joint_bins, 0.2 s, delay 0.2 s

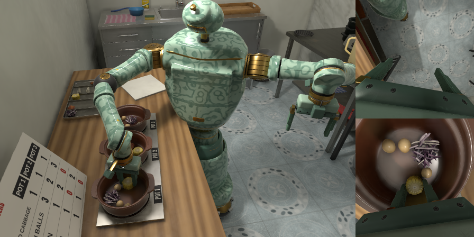R joints 101 23 -102 66 -114 93 8, 620 -171 45, 0 0 -100, 10 -99 0, 41. L joints 134 82 -99 113 159 -141 88, 400 421 253, 0 0 -100, 0 100 0, 110. Torso joints 246. Base. Camera 1152 184 794, -77 -23 -60, -28 96 -1

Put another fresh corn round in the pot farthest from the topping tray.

128 128 128 128 128 128 128 113 128 128 128 128 128 128 128 255 128 128 128 128
